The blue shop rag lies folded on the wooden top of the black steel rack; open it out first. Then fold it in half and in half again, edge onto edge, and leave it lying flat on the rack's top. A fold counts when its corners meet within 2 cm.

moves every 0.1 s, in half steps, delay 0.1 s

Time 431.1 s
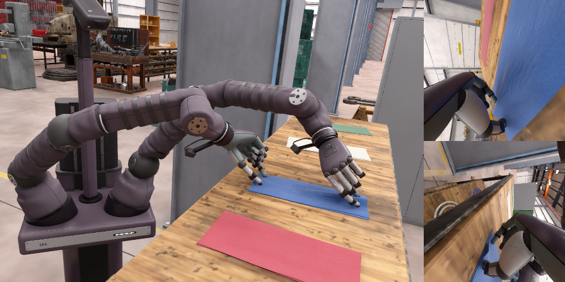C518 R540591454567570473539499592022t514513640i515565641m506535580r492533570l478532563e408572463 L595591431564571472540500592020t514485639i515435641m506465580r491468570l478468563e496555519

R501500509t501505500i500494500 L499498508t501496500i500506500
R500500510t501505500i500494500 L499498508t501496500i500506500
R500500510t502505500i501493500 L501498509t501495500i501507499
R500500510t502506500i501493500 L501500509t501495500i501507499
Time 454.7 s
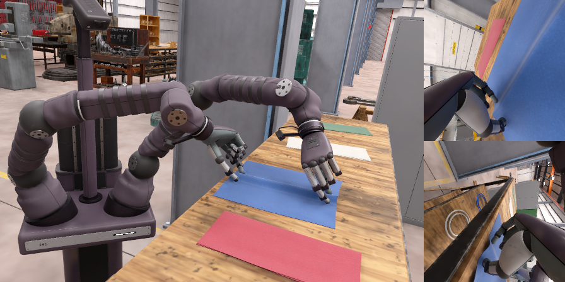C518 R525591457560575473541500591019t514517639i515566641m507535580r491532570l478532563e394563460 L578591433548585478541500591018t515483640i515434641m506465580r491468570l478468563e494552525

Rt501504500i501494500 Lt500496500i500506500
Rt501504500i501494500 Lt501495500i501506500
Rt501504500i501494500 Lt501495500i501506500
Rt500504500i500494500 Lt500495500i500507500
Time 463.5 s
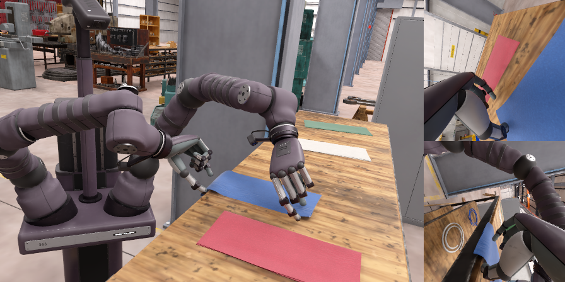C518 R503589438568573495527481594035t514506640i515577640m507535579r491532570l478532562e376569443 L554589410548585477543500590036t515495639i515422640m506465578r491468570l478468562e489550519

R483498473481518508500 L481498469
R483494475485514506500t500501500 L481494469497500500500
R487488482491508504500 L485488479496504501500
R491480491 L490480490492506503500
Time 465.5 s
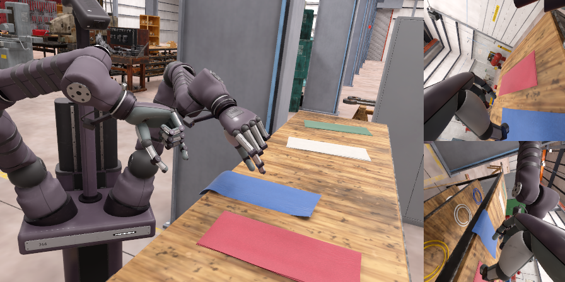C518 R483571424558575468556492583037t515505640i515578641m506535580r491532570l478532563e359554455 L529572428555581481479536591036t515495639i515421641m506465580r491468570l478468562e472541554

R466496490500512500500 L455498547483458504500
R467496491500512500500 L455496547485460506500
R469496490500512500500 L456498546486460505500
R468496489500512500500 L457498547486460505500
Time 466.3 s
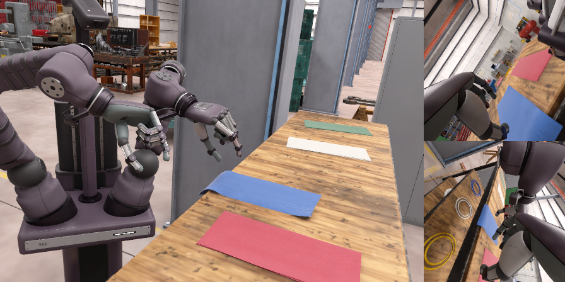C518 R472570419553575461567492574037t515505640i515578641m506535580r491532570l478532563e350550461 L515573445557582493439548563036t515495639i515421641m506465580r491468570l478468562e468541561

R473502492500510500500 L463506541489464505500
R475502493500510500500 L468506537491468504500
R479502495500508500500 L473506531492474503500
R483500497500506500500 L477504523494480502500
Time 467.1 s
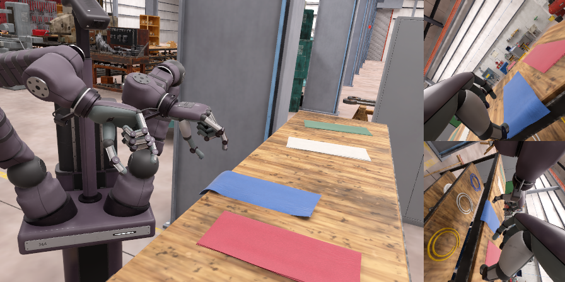C518 R466571416549575456573492568037t515505640i515578641m506535580r491532570l478532563e344548466 L506574454555584502422550538036t515495639i515421641m506465580r491468570l478468562e467540559

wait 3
L501500502
R501498502
L501500502
hold
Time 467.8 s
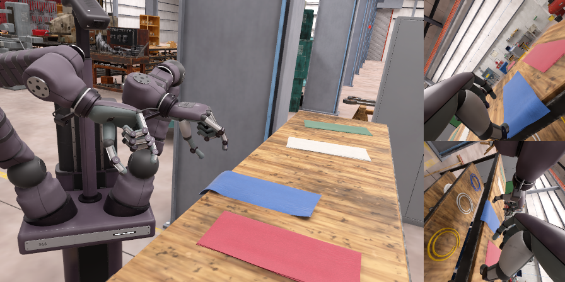C518 R466571416549575456573492568037t515505640i515578641m506535580r491532570l478532563e345548466 L506575454555584502422550538036t515495639i515421641m506465580r491468570l478468562e467540559

hold
hold
L493502505498500494500
L488508504495500489500
L483516504491500484500
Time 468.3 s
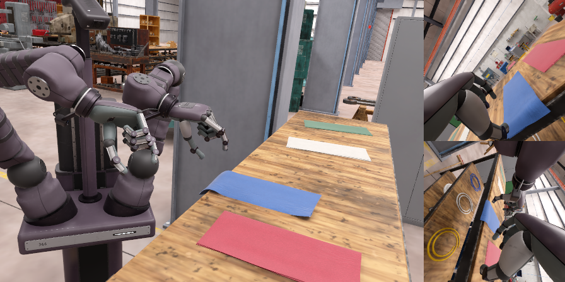C518 R466571416549575456573492568037t515505640i515578641m506535580r491532570l478532563e345548466 L506575454556583501423552538036t515495639i515421641m506465580r491468570l478468562e467540559

L482522505489500481500
L483536504488500476500
L485550503488500472500
L490568500487502475500
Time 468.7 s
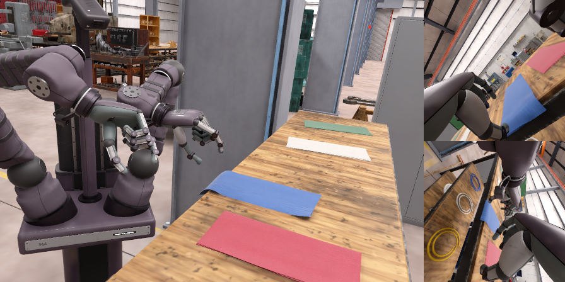C518 R466571416549575456573492568037t515505640i515578641m506535580r491532570l478532563e345548466 L504578455565576497429562535036t515495639i515421641m506465580r491468570l478468562e467540559

L496578498489502478500
L513572494492502486500
L528556488
L539532482498500497500
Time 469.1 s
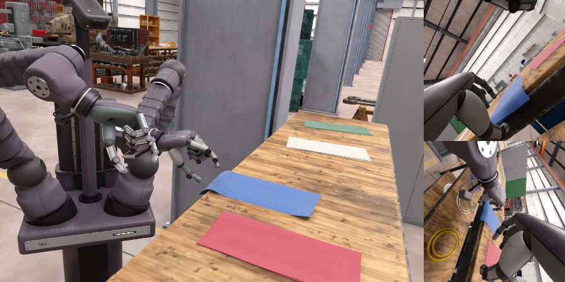C518 R466571416549575456573492568037t515505640i515578641m506535580r491532570l478532563e345548466 L505592453575565491440574530036t515495639i515421641m506465580r491468570l478468562e470540551

L541512481
L536502485
L526496489
L515488494
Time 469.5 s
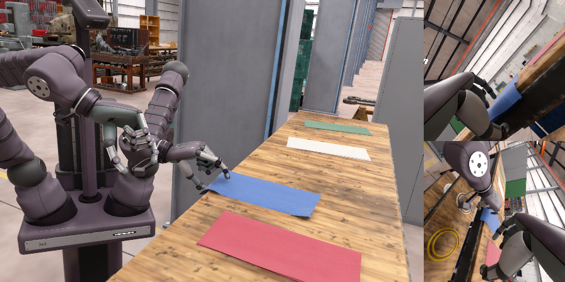C518 R466571416549575456573492568037t515505640i515578641m506535580r491532570l478532563e345548466 L512595450576565491440574530036t515495639i515421641m506465580r491468570l478468562e472540548

L506478498500500500500
L500468500
L497464502
L495464503t499499500
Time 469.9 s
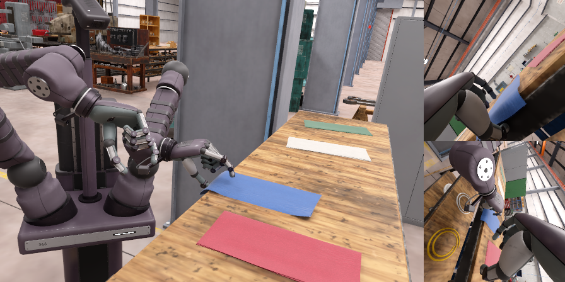C518 R466571416549575456573492568037t515505640i515578641m506535580r491532570l478532563e345548466 L514592449576565491440574530037t515495639i515421641m506465580r491468570l478468562e471540549

L493470505
L495480503
hold
hold
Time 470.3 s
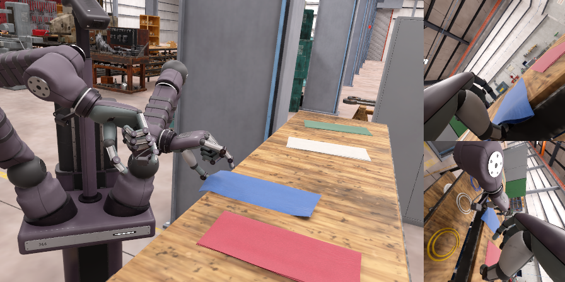C518 R466571416549575456573492568037t515505640i515578641m506535580r491532570l478532563e345548466 L513587449576565491440574530036t515495639i515421641m506465580r491468570l478468562e470540552

hold
Li500501500
Lt500496500i500505500
Li500505500
Li500505500
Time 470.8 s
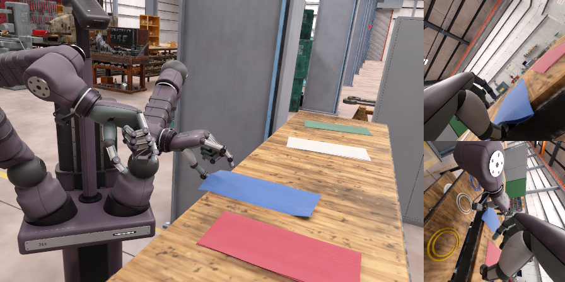C518 R466571416549575456573492568037t515505640i515578641m506535580r491532570l478532563e345548466 L513587449576565491440574530035t514494639i515423641m506465580r491468570l478468562e470540552

Lt500498500i500505500
Li500505500
Lt500498500i500505500
Lt500497500i500505500
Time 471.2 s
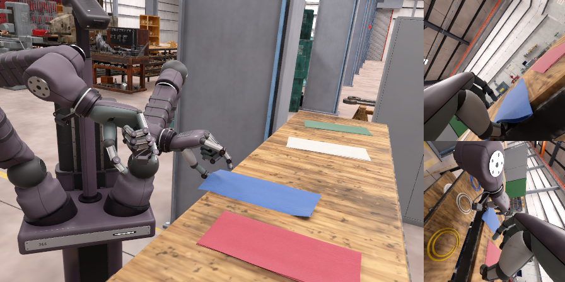C518 R466571416549575456573492568037t515505640i515578641m506535580r491532570l478532563e345548466 L513587449576565491440574530027t515490639i515430641m506465580r491468570l478468562e470540552

Li500505500
Lt500497500i500505500
Lt500496500i500505500
Lt500495500i500505500
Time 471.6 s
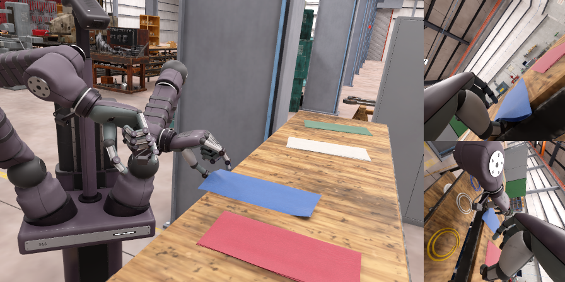C518 R466571416549575456573492568037t515505640i515578641m506535580r491532570l478532563e345548466 L513587449576565491440574530021t515487639i515436641m506465580r491468570l478468562e470540552

Lt500495500i500506500
Lt500496500i500506500
Lt500496500i500506500
Lt500496500i500506499
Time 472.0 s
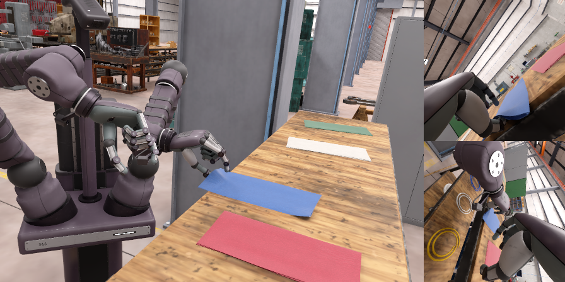C518 R466571416549575456573492568037t515505640i515578641m506535580r491532570l478532563e345548466 L513587449576565491440574530013t515482639i515442641m506465580r491468570l478468562e470540552

Lt500496500i500506499
Lt500495500i500506500
Lt500495500
Lt500495500i500505500
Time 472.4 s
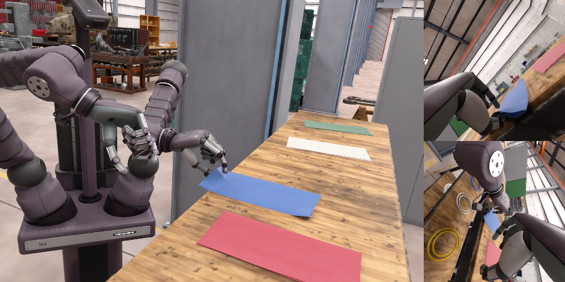C518 R466571416549575456573492568037t515505640i515578641m506535580r491532570l478532563e345548466 L513587449576565491440574530005t515477639i515449640m506465580r491468570l478468562e470540552

Lt500495500i500506500
Lt500495500
Lt500495500i500505500
Lt500494500
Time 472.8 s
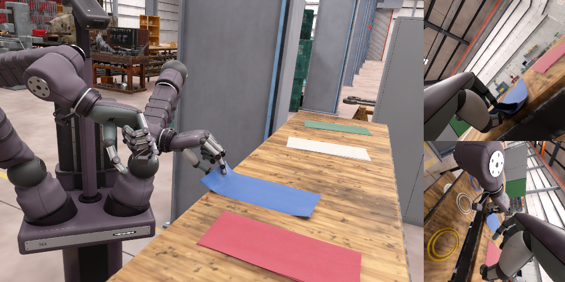C518 R466571416549575456573492568037t515505640i515578641m506535580r491532570l478532563e345548466 L513587449576565491440574530000t515471640i515455641m506465580r491468570l478468562e470540552

Lt500493500
Lt500497499
Lt501491498i502509496m500500499r500500499l500500499
Lt501486496i503514493m500500496r500500496l500500497
Lt501482495i503517492
Lm500500496r500500496l500500497
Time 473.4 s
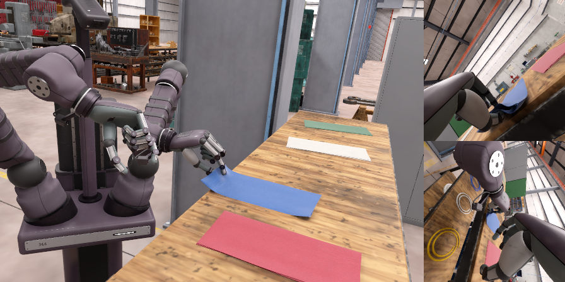C518 R466571416549575456573492568037t515505640i515578641m506535580r491532570l478532563e345548466 L513587449576565491440574530000t515471641i516455642m506465578r491468568l478468561e470540552

Lm500500496r500499496l500500497
Lm500500496
Lm500500496r500499497l500499497
Lm500500496r500499497l500499497
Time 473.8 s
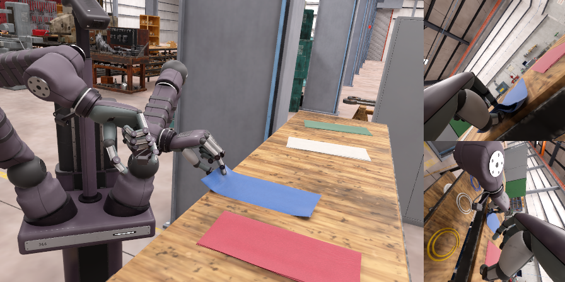C518 R466571416549575456573492568037t515505640i515578641m506535580r491532570l478532563e345548466 L513587449576565491440574530000t515471641i515455642m507465573r491467563l478468557e470540552

Lm500500496r500499497
Lm500500496r500499497l499499497
Lm500499496r500499497
L503492500501500502500r500499498l499499498
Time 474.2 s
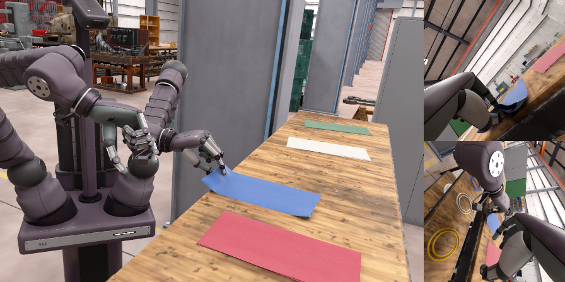C518 R466571416549575456573492568037t515505640i515578641m506535580r491532570l478532563e345548466 L513587449576565491440574530000t515471641i515455642m507464569r491466560l478467554e470540552

L508484497502500506500m500499498r500498498l500498499
L519474492504500509500
L526466489506500513500m500499499
L537458484510500518500
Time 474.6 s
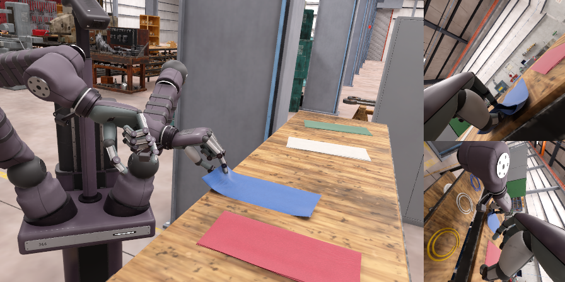C518 R466571416549575456573492568037t515505640i515578641m506535580r491532570l478532563e345548466 L514585448574567492438572531000t515471641i515455642m507463566r491464557l477465552e470540552

L545452481512500524500
L552448476514500530500
L556446472516500533500
L561450469517500535500
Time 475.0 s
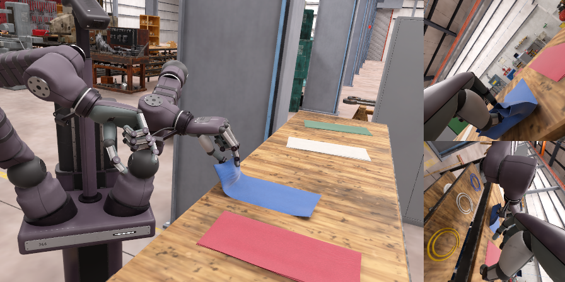C518 R466571416549575456573492568037t515505640i515578641m506535580r491532570l478532563e345548466 L523576444561579498427558536000t515471641i515455642m507462566r491463557l477465552e471540550

L564458470518502536500
L564464470518502536500
L564468470518500536500
L567474467518500536500
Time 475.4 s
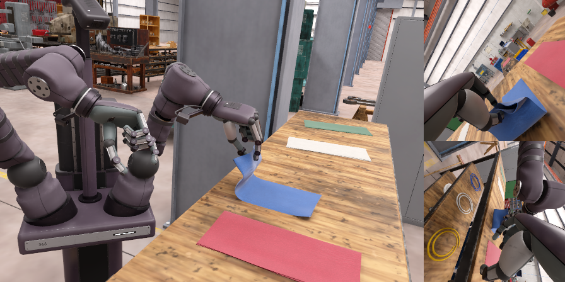C518 R466571416549575456573492568037t515505640i515578641m506535580r491532570l478532563e345548466 L533570439544590507417537542000t515471641i515455642m507462566r491463557l477465552e475541541

L571482465518500536500
L573500465515500536500
L575520464514500534500
L573538468510500532500
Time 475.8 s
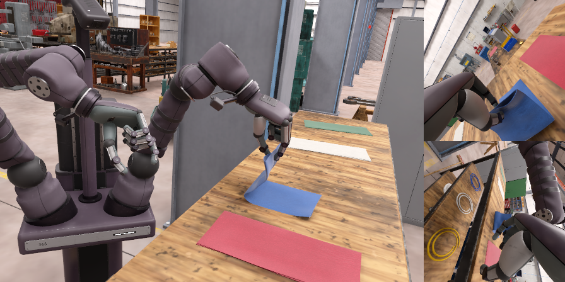C518 R466571416549575456573492568037t515505640i515578641m506535580r491532570l478532563e345548466 L546568432519596519411509544000t515471641i515456642m507462566r491463557l477465552e485549516

L567548470508502526500
L560550475503502518500
L553546478497502510500
L545540483492500503500
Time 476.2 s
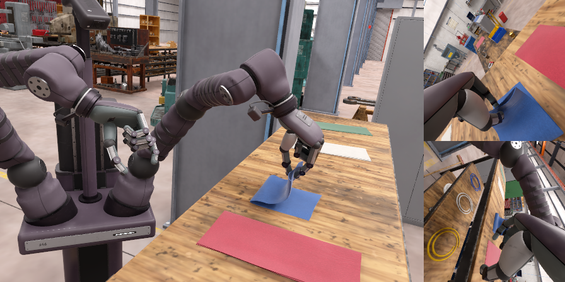C518 R466571416549575456573492568037t515505640i515578641m506535580r491532570l478532563e345548466 L558578427504597524411492545000t515471641i515456642m507462566r491463557l477465552e491559501

L536534485491500501500
L526526489492502499500e520516501
L520522491492502499500e517510507
L512512496
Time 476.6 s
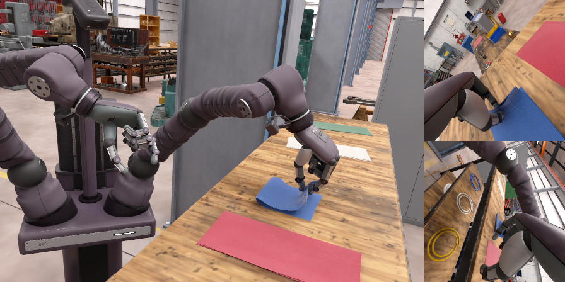C518 R466571416549575456573492568037t515505640i515578641m506535580r491532570l478532563e344548466 L564584424502598520411493546000t515471641i515456642m507462566r491463557l477465552e493562500

L504504499
hold
L497498502499500498500
L497498502
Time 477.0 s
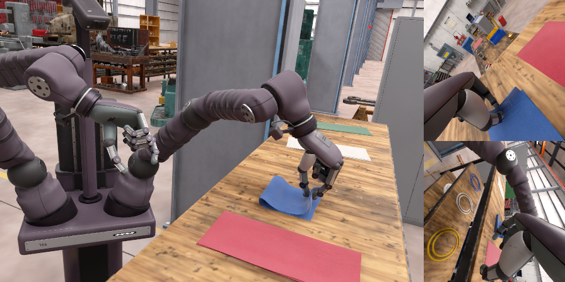C518 R466571416549575456573492568037t515505640i515578641m506535580r491532570l478532563e345548466 L566586423503598517412494547000t515471641i515456642m507462566r491463557l477465552e495562501

hold
hold
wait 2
L496496501
hold
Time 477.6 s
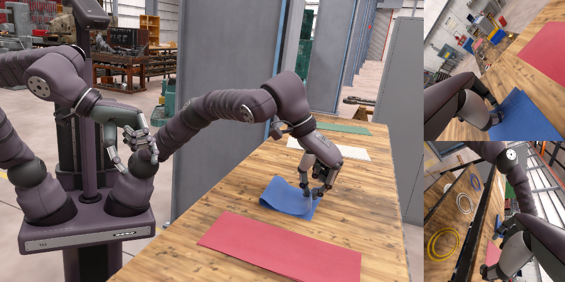C518 R466571416549575456573492568037t515505640i515578641m506535580r491532570l478532563e345548466 L566585423503599517412495547000t515471641i515456642m507462566r491463557l477465552e494562502

hold
L497498502
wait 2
L492490506
L484482509503498500500
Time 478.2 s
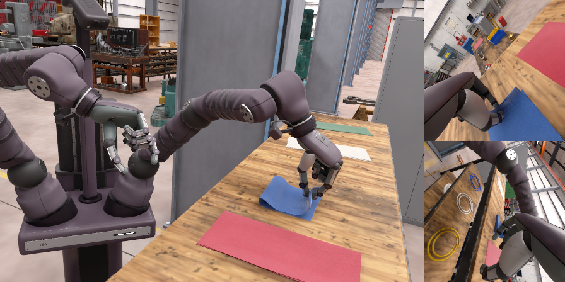C518 R466571416549575456573492568037t515505640i515578641m506535580r491532570l478532563e345548466 L566585423503599517412495547000t515471641i515456642m507462566r491463557l477465552e494562502

L475472513506498501500
L469466515507498500500
L464460515507500500500
L461458518506500498500
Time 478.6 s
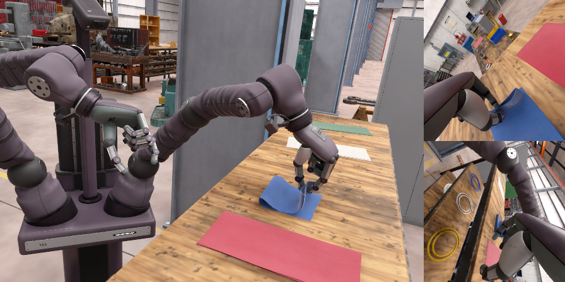C518 R466571416549575456573492568037t515505640i515578641m506535580r491532570l478532563e345548466 L562582425503598519411494546000t515471641i515456642m507462566r491463557l477465552e493561501

L459464519507500500500
L459472519509498499500
L463482516510498500500
L469490515508500501500
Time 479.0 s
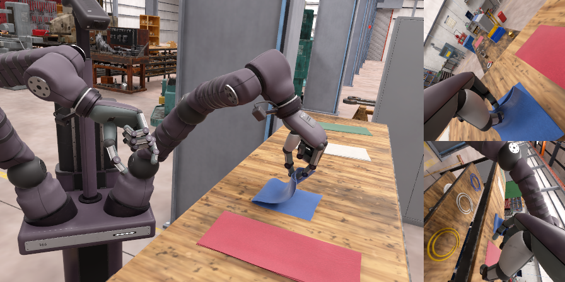C518 R466571416549575456573492568037t515505640i515578641m506535580r491532570l478532563e345548466 L555575428504597525411492545000t515471641i515456642m507462566r491463557l477465552e489558502

L484502509505500504500
L500514503502500506500
L514524495
L520530491498500504500
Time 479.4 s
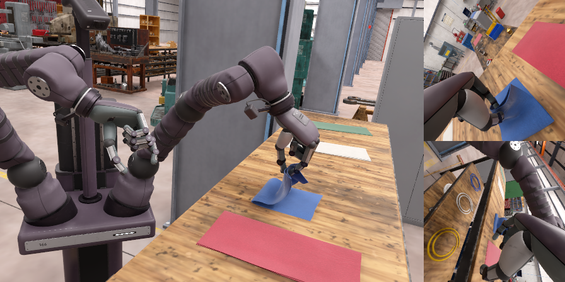C518 R466571416549575456573492568037t515505640i515578641m506535580r491532570l478532563e345548466 L553576429501596528411488544000t515471641i515456642m507462566r491463557l477465552e489558502

L525532490495500503500
L526532492495502503500
L525526490492502503500
L523522491
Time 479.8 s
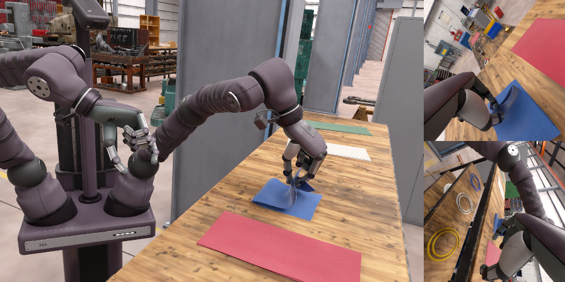C518 R466571416549575456573492568037t515505640i515578641m506535580r491532570l478532563e345548466 L557581427499597526412487545000t515471641i515456642m507462566r491463557l477465552e491560501

L519516492494500502500
L514512495496500501500
L508506497
hold
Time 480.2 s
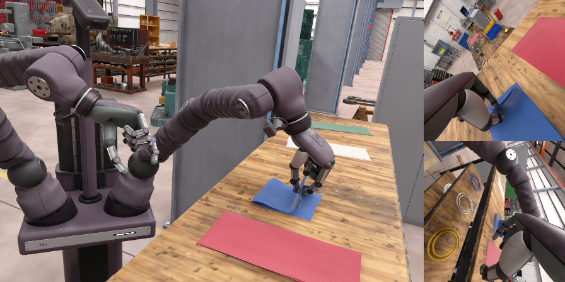C518 R466571416549575456573492568037t515505640i515578641m506535580r491532570l478532563e345548466 L561585425498597522412488546000t515471641i515456642m507462566r491463557l477465552e493562500

hold
hold
hold
hold
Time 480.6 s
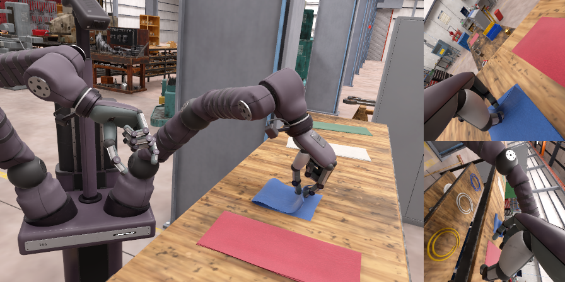C518 R466571416549575456573492568037t515505640i515578641m506535580r491532570l478532563e345548466 L561586425498598522412488546000t515471641i515456642m507462566r491463557l477465552e493562500

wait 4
L498498501499500498500t501484495i503514492m500501500r500500501
L500498500499500496500t501495498i501501497m500502504r500502504l500502503
L502500499501500494500t500510499i499479500m500505507r500502506l500503508
L503500498503500493500t500518500i499475500m500502512r500504509l500502507
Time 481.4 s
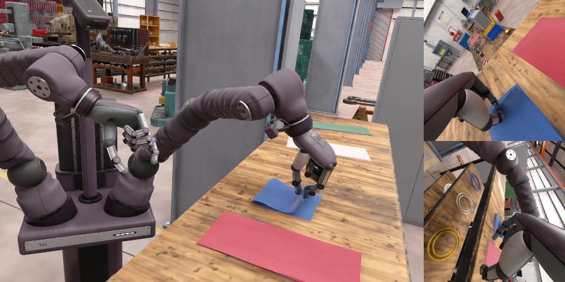C518 R466571416549575456573492568037t515505640i515578641m506535580r491532570l478532563e345548466 L562586425499598522412489546000t516470640i516453641m507464568r491465560l478466554e493562501

L503500498t499519500i499475500r500501507l500501506
L503500498501498494500t500510500i500489499m500499507r500501506l500501504
L502500499501498494500r500501504
L502500499503500493500
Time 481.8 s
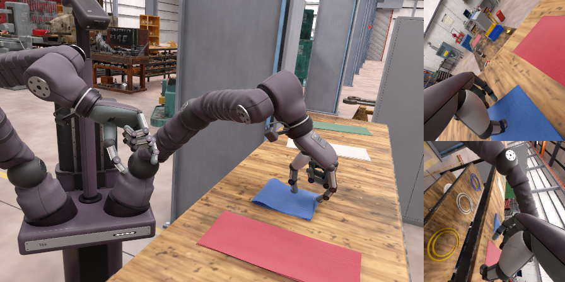C518 R466571416549575456573492568037t515505640i515578641m506535580r491532570l478532563e345548466 L563586424503597523411492545026t515488640i515428641m507465579r491467569l478468562e493562500

L503498498503500493500
L505498497501500494500
L507500495498500494500
L513500494498500494500
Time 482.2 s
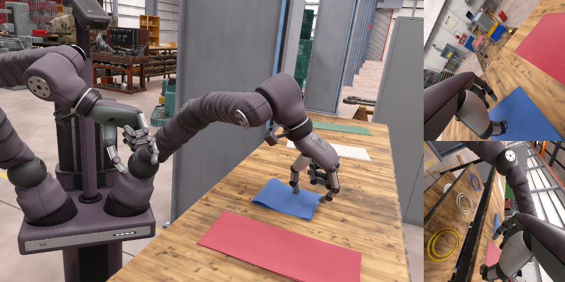C518 R466571416549575456573492568037t515505640i515578641m506535580r491532570l478532563e345548466 L564586423506597524411494545026t515488640i515428641m507465580r491468570l478468563e493563499

L521500492496500491500
L526502489495500489500
L526502489495500489500
L525498490495500489500
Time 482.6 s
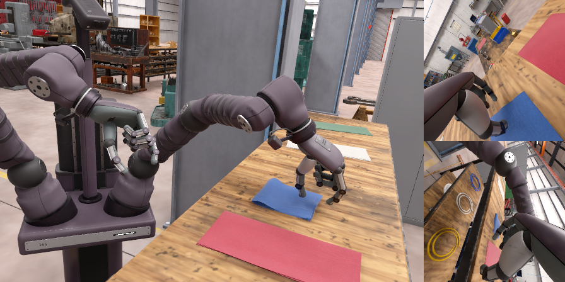C518 R466571416549575456573492568037t515505640i515578641m506535580r491532570l478532563e345548466 L568587421511597522411500545026t515488640i515428641m507465580r491468570l478468563e493563498

L519486496493500490500
L516470506493500490500
L514452520491500491500
L516438530488500494500
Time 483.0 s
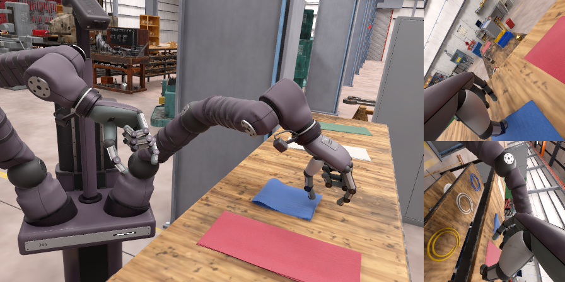C518 R466571416549575456573492568037t515505640i515578641m506535580r491532570l478532563e345548466 L573585420516597519411507545026t515488640i515428641m507465580r491468570l478468563e494564498

L516430547483500500500
L517426562477500506500
L513428574472500512500
L506434579467502516500
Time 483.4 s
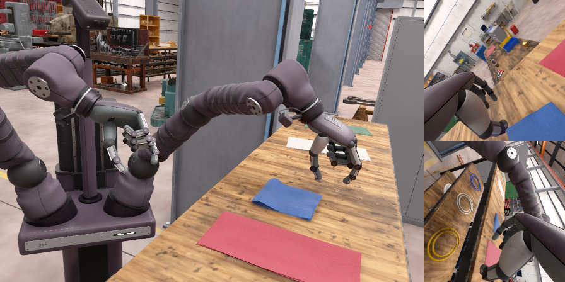C518 R466571416549575456573492568037t515505640i515578641m506535580r491532570l478532563e345548466 L576574427517598509411512544026t515488640i515428641m507465580r491468570l478468563e494560505

L502446579464504518500
L496458578462504519500
L491468575463504521500
L487476572463506521500
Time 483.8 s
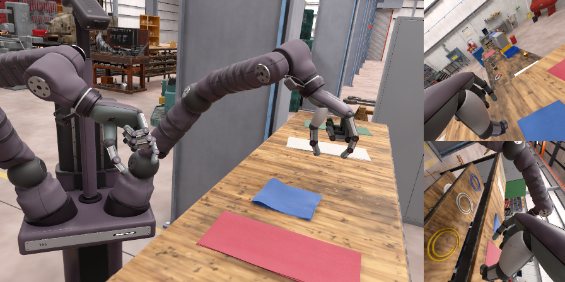C518 R466571416549575456573492568037t515505640i515578641m506535580r491532570l478532563e345548466 L577563441505599485410511543026t515488640i515428641m507465580r491468570l478468563e492551525

L486482566467506519500
L487488561470506516500
L486494549476504514500
L489496540482504513500
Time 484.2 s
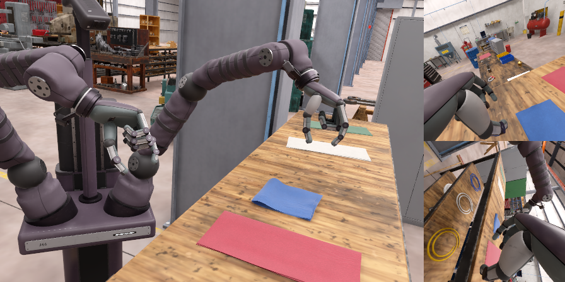C518 R466571416549575456573492568037t515505640i515578641m506535580r491532570l478532563e345548466 L574560452493593465411510544026t515488640i515428641m507465580r491468570l478468563e487546537

L492496523489502508500
hold
hold
hold
